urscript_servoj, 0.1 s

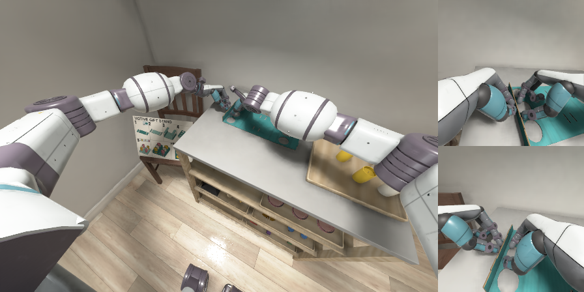R joints 102 17 -90 85 -142 52 -80, 838 191 860, 4 50 -86, 99 -11 -1, 12, tips 26 34 152, 24 79 153, 9 54 91. L joints 87 54 -69 83 106 -36 16, 844 237 871, -8 -67 -73, -99 12 0, 0, tips 22 -50 152, 24 -69 155, 9 -54 84. Torso joints 430. Base. Head 22 52. Camera 206 28 1376, 57 23 -79, 38 -93 0
servoj([1.7748, 0.3039, -1.5761, 1.4905, -2.4700, 0.9146, -1.3876]) # right
rq_move(230) # right
set_thumb([0.026, 0.034, 0.152]) # right
set_index([0.024, 0.079, 0.153]) # right
set_middle([0.009, 0.054, 0.091]) # right
servoj([1.5170, 0.9436, -1.2053, 1.4435, 1.8417, -0.6240, 0.2780]) # left
rq_move(255) # left
set_thumb([0.022, -0.050, 0.152]) # left
set_index([0.024, -0.069, 0.155]) # left
set_middle([0.009, -0.054, 0.084]) # left
set_torso([0.430])
set_base([0.000, 0.000, 0.0000])
set_head([0.3846, 0.9088])

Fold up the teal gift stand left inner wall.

servoj([1.7635, 0.2964, -1.5833, 1.4789, -2.4985, 0.9115, -1.3763]) # right
rq_move(196) # right
set_thumb([0.018, 0.023, 0.154]) # right
set_index([0.022, 0.089, 0.155]) # right
set_middle([0.009, 0.055, 0.093]) # right
servoj([1.5305, 0.9339, -1.2176, 1.4541, 1.8106, -0.6224, 0.3112]) # left
set_thumb([0.022, -0.045, 0.153]) # left
set_index([0.024, -0.070, 0.155]) # left
set_middle([0.009, -0.055, 0.092]) # left
set_base([0.000, 0.000, -0.0002])
set_head([0.3825, 0.9074])
